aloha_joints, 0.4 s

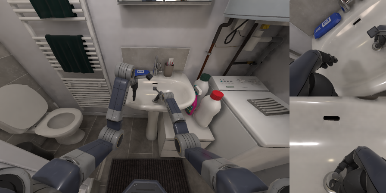R joints -7 50 -2 39 2 -42 43, 748 -78 199, 22 46 -86, 91 -41 2, 4, tips 17 34 124, 16 62 125, 7 45 63, -10 43 56, -22 42 51. L joints -13 55 -5 86 -6 -105 14, 586 79 410, 0 0 -100, -100 0 0, 96, tips 15 12 123, 21 -106 124, 4 -106 125, -13 -107 122, -28 -104 102. Torso joints 499. Camera 116 2 810, 74 2 -68, 3 -100 0
[-0.223, 0.958, -0.096, 1.501, -0.107, -1.834, 0.242, 1.00, 0.015, 0.012, 0.123, 0.021, -0.106, 0.124, 0.004, -0.106, 0.125, -0.013, -0.107, 0.122, -0.028, -0.104, 0.102, -0.129, 0.873, -0.033, 0.679, 0.036, -0.725, 0.745, 0.04, 0.017, 0.034, 0.124, 0.016, 0.062, 0.125, 0.007, 0.045, 0.063, -0.010, 0.043, 0.056, -0.022, 0.042, 0.051, 0.499]

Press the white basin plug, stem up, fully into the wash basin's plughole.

[-0.223, 0.959, -0.096, 1.502, -0.107, -1.836, 0.242, 1.00, 0.015, 0.012, 0.123, 0.021, -0.106, 0.124, 0.004, -0.106, 0.125, -0.013, -0.107, 0.122, -0.028, -0.104, 0.102, -0.134, 0.875, -0.034, 0.684, 0.030, -0.743, 0.751, 0.05, 0.017, 0.033, 0.124, 0.015, 0.063, 0.125, 0.007, 0.045, 0.064, -0.010, 0.043, 0.057, -0.021, 0.042, 0.052, 0.498]
